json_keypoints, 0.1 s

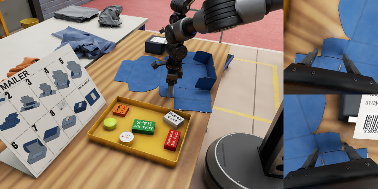R 586 -195 29, 4 6 -100, 5 -100 -6, 80. L 569 163 30, 6 -6 -100, 5 -100 6, 80. Base. Camera 526 1025 635, 16 -78 -60, -98 -20 0
{"right": {"points": [580.6, -202.5, 149.0, 583.2, -145.5, 32.2, 588.6, -245.1, 26.4]}, "left": {"points": [561.6, 170.6, 149.1, 571.2, 113.5, 32.8, 566.2, 213.1, 26.4]}, "base": [0.0, 0.0, 0.000]}

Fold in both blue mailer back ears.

{"right": {"points": [579.9, -200.9, 134.6, 582.5, -143.8, 17.8, 587.8, -243.5, 12.0]}, "left": {"points": [562.0, 166.5, 134.0, 571.7, 109.4, 17.7, 566.7, 209.0, 11.3]}}
